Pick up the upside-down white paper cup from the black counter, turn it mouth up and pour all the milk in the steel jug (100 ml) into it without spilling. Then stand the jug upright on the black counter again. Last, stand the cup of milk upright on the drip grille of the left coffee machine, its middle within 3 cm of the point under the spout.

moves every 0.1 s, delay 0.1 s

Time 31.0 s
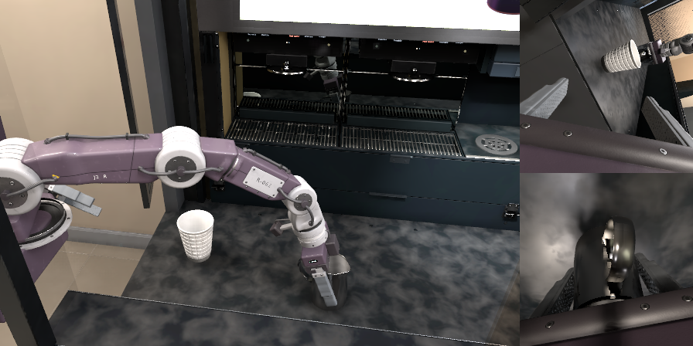C534 R539709434533594494517500598082e460615428 L390687484592533481517421442110e327600493

L477486493483495496500
R499498499 L489492495491498497500
hold
L499499499499501500500
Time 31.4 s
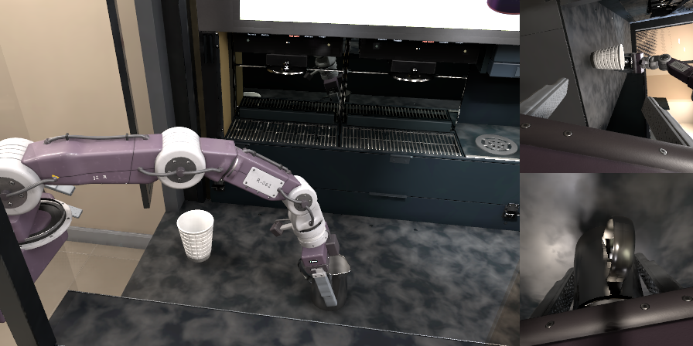C534 R539709434533594494517500598082e460616428 L382683482595524482515409460110e317602497

hold
hold
hold
hold
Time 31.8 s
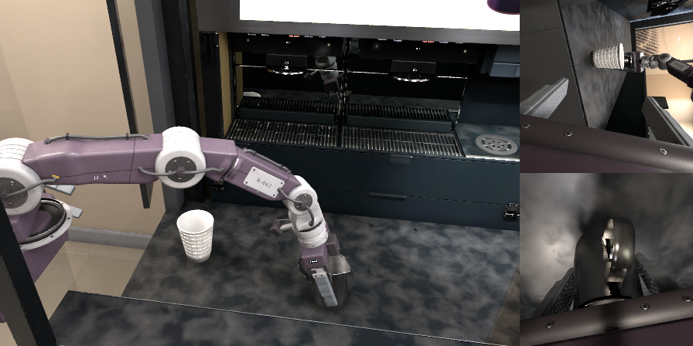C534 R539709434533594494517500598082e460615428 L382683482595525481515409461110e317602497

hold
hold
hold
R498497499
hold
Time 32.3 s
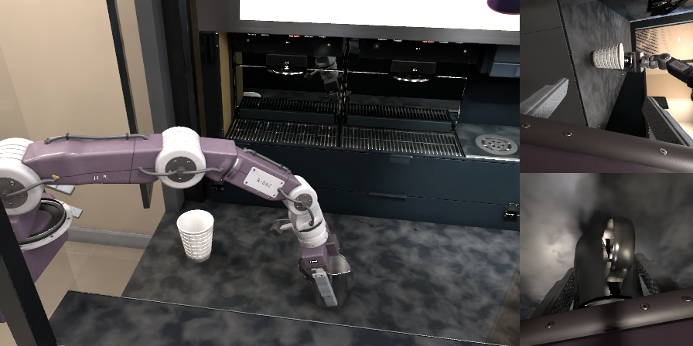C534 R539709434533594494517500598082e460615428 L382683482595525481515409461110e317602497

hold
hold
R498494500
R498490500
